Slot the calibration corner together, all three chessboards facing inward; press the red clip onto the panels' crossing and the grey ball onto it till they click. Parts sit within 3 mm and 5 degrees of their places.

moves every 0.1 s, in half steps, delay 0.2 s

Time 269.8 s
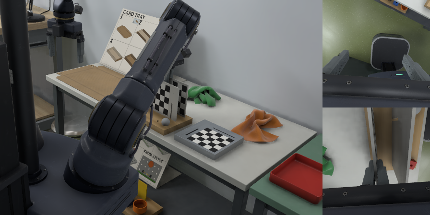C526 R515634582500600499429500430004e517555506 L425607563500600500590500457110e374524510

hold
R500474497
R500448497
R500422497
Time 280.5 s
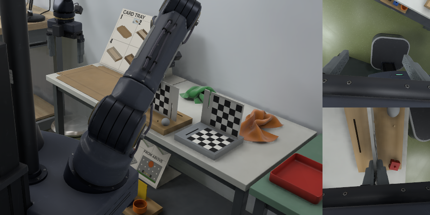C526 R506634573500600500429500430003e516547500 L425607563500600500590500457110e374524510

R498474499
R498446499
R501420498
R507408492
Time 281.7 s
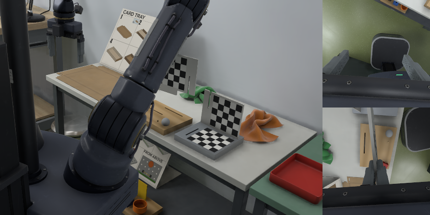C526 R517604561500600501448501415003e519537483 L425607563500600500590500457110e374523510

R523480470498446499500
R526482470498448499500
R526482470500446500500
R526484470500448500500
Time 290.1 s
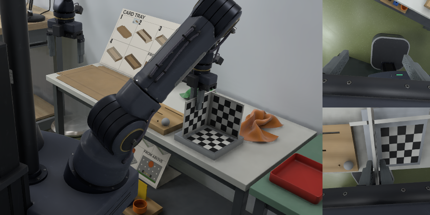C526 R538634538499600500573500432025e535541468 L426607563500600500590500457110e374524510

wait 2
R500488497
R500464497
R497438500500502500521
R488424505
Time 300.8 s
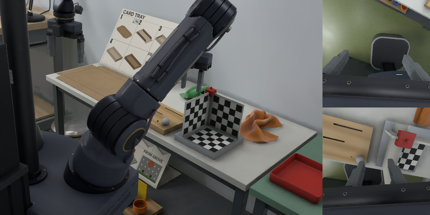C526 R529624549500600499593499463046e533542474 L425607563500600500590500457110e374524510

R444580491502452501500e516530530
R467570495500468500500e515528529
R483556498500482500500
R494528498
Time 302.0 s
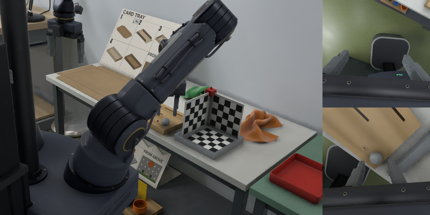C526 R515648547500600500600500503046e536549482 L425607563500600500590500457110e374524510

R501532498
R500518497
hold
hold
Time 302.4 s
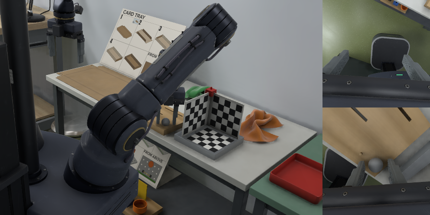C526 R515655547500600500600500503046e537552486 L425607563500600500590500457110e374524510

R500498500500498500460
R501498498500498500460
R500500497500500500460
hold
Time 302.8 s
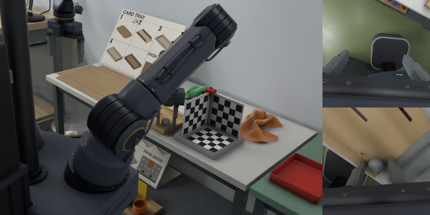C526 R515655547500600500600500504046e537553486 L425607563500600500590500457110e374524510

R498498499500500500466
hold
hold
hold
hold
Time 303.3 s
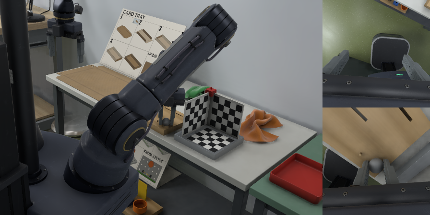C526 R515655547500600500600500504028e537553486 L425607563500600500590500457110e374524510

hold
R500474500
R502444501
R511416502
R524404503500498500500
R541404504500488500500e501480462
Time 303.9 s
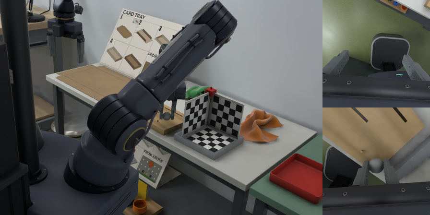C526 R516645547500600500600500504028e536548481 L425607563500600500590500457110e374524510

R556414506500476500500e509492468
R564430505500460500500
R563444504500450500500
R564452505500446500500
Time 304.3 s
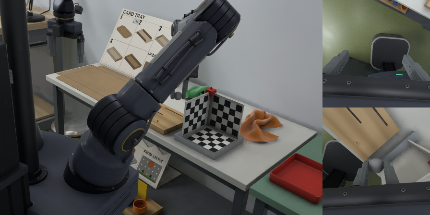C526 R527627549500600500598500521028e537545474 L425607563500600500590500457110e374524510

R569456506498446499500
R571466506498446499500
R570472508501448498500
R562484508501460498500
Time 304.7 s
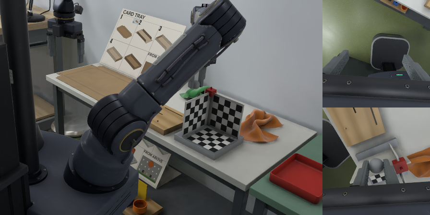C526 R541618550499600499582501557028e540548473 L425607563500600500590500457110e374524510

R549494508501476498500
R526500504500488500500
R508500499
hold
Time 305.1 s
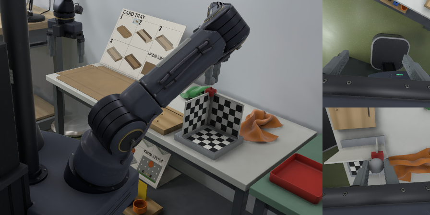C526 R552616552500600500569500573028e542551474 L426607563500600500590500457110e374524510

hold
R497500500
R496504499
R497506497500500497500
R498506499
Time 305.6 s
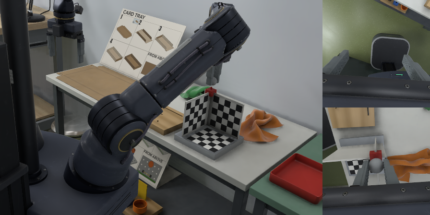C526 R552617552500600500568500573028e543551474 L426607563500600500590500457110e374524510

R498506499
R498508499
R498506496
R497506497
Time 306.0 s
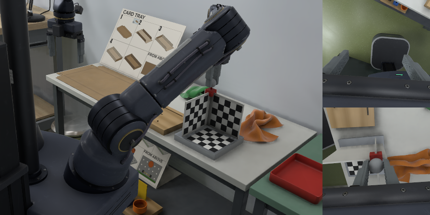C526 R552618552501600500568500573028e543551474 L426607563500600500590500457110e374524510

R498506499
R497510497e509512502
R497510497e507510501
R497508497
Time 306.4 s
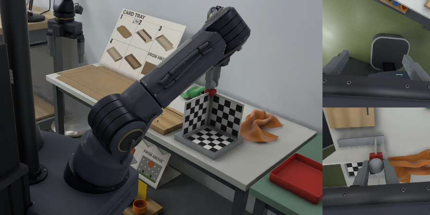C526 R552620552501600500568500573028e543552474 L426607563500600500590500457110e374524510

R498506496
R498506496
hold
R498498499
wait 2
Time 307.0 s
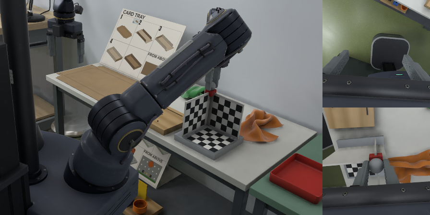C526 R552621552501600500568500573028e544553474 L426607563500600500590500457110e374524510

hold
hold
hold
R498498496500500500518
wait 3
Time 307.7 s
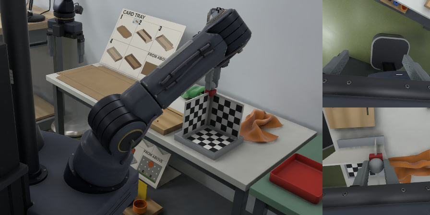C526 R552621552501600500568500573028e544553475 L426607563500600500590500457110e374524510

hold
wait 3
R498488499
R497468497
R489446488
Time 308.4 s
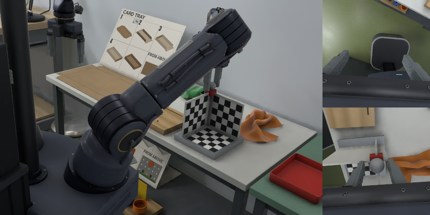C526 R551621552501600500568500573046e543552474 L426607563500600500590500457110e374524510

R475432468
R465430446
R457436431
R458450432
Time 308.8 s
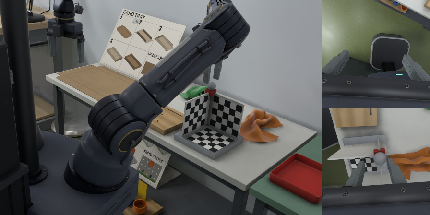C526 R548609548501600500568500573046e539545468 L426607563500600500590500457110e374524510

R464466447
R475480465
R487492484
hold
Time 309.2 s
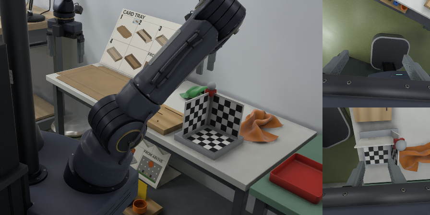C526 R541600535501600500568499573046e533537457 L425607563500600500590500457110e374524510

hold
hold
hold
hold
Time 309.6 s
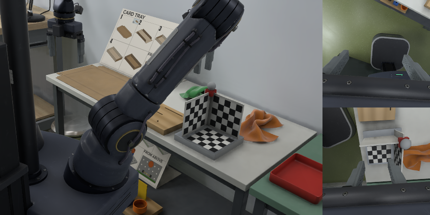C526 R540600534501600500568500573046e533537456 L426607563500600500590500457110e374524510

hold
hold
hold
hold
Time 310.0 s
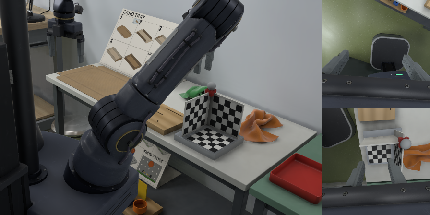C526 R540600534501600500568500573046e533537456 L426607563500600500590500457110e374524510

hold
hold
hold
hold
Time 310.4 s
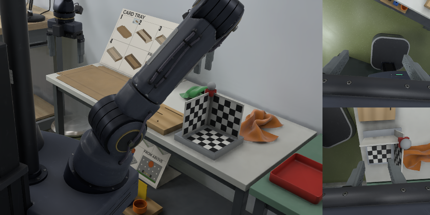C526 R540600534501600500568500573046e533537456 L426607563500600500590500457110e374524510

done
